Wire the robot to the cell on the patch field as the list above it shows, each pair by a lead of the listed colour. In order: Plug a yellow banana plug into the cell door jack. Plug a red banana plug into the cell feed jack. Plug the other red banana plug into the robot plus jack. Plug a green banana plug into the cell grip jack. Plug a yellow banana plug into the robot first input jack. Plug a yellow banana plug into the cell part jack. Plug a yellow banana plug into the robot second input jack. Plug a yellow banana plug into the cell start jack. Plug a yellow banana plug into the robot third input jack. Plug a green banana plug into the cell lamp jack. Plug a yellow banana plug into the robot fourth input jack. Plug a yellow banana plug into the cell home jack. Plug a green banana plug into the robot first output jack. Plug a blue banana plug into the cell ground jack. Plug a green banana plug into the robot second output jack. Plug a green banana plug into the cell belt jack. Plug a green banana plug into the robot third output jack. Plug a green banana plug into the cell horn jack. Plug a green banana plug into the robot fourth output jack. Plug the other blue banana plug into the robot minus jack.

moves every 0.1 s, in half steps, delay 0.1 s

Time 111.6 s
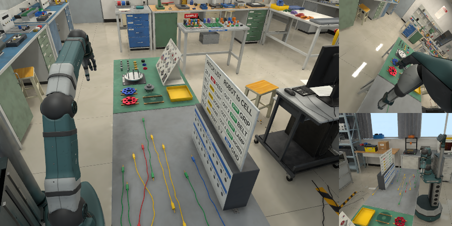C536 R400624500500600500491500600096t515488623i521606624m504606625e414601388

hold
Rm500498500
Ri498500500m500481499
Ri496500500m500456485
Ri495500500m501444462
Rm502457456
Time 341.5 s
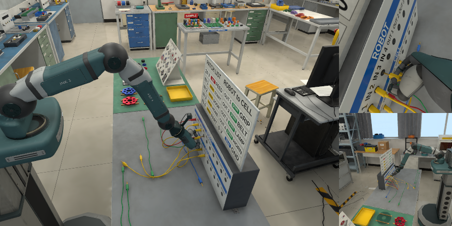C536 R536689452553544573531569435002t518534606i518558608m506545562e453573420

R506492501493500517500t501507497
R506488503492500525500t501509496i502491495
R508486501492500527500t501510495i502490494
R510486503493500523500t502512494i502488493
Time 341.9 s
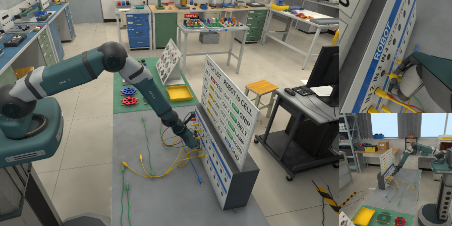C536 R536688452546554571522570432002t517535606i519558608m506545562e453571420

R508490503493500519500t502513493i502487492
R502496502496500512500t502512494i502488493
Rt502513493i502487492
Rt503513493i500486491
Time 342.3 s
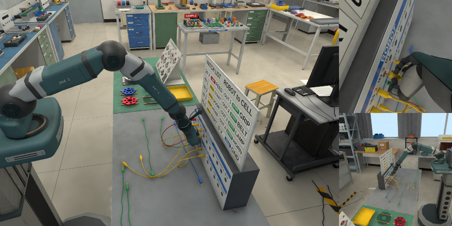C536 R537687452540561569514570430001t517535606i520558608m506545562e453571420

hold
hold
R505494505499500506500
R511490506499502510500t503516491i504484490
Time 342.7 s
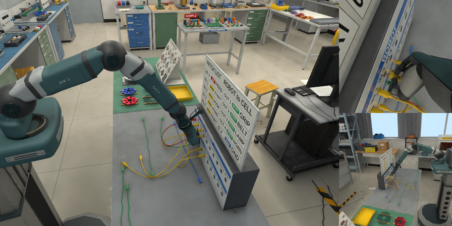C536 R537687453540561569514570430002t517535606i518558608m506545562e453571420

R513490506i504484489
R513494506500502500500
R515494506t502517491
R517494509
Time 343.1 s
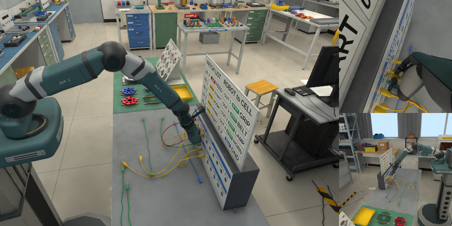C536 R538686453538563568510570429002t517535606i518558608m506545562e453572420

R521494507500500498500
R522494503
R520496503
R518498503
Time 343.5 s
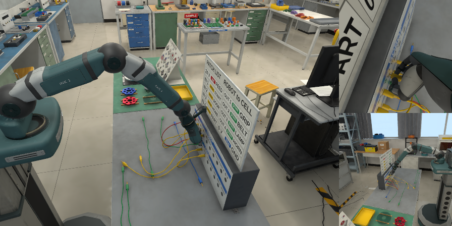C536 R540686453539563568510570429001t516536606i518559608m506545562e453573420

R514498504
R511498506
R509496505
R509494505
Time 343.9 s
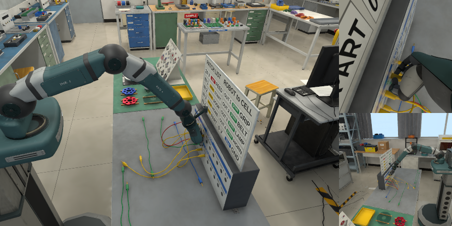C536 R541686454539562568510570429001t516536606i518559608m506545562e454574420

R504496503
R500496500
R500498500
hold
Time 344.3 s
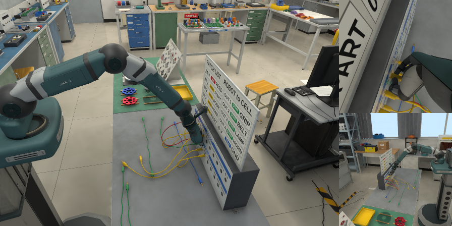C536 R541686454539562568511570430001t516536606i518559609m506545562e453573420

hold
Rt502508496i502490495
Rt499500500i500499500
Rt500498500i500502500
Rt500495502i500504500
Rt500491501i499509499m500499503
Rt501492501i499509499m500499506
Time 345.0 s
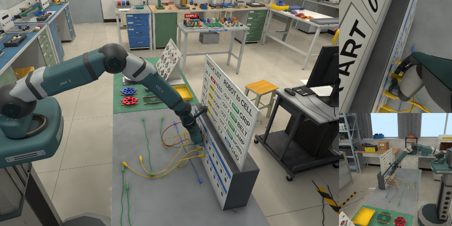C536 R541686454539562568511570430008t516531607i518563609m506545563e453573420

R498500500i499505499
Rt501498499m500500506
R490492497500500498500i500499500m500500506
R473478488503502494500i500499500m500499505
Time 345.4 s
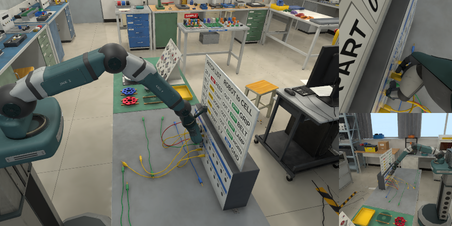C536 R540685454539562568511570430015t517526607i517569608m506544571e453572420

R448468482501498492500
R422470482499492490500m500500502
R399478489497484492500
R381486497495480491500
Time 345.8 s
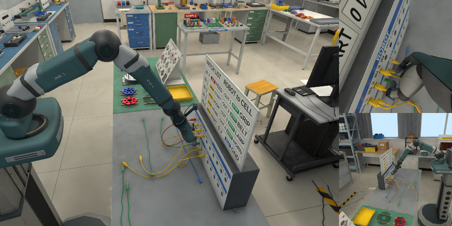C536 R526679450540559570519569430015t517526606i517568608m506544574e447558419

R374492502493476493500
R372498505493474493500
R374500506491472493500
R376500506491472491500
